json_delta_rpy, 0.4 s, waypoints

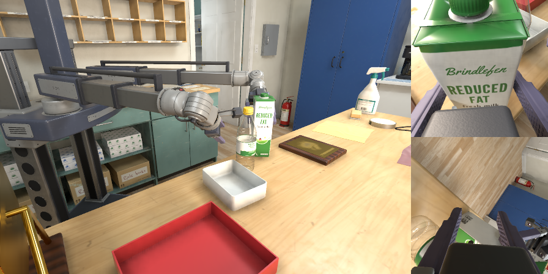R 740 -278 116, 19 78 -59, -8 62 78, 47. L 882 -180 133, 6 -85 -52, -100 -8 1, 80. Camera 787 -987 398, -14 91 -39, 99 14 -2

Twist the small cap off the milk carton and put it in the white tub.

{"right": {"rotation": {"roll": 0.1, "pitch": 0.0, "yaw": 0.0}}, "left": {"position": {"x": 1.3, "y": -18.7, "z": 0.4}}}
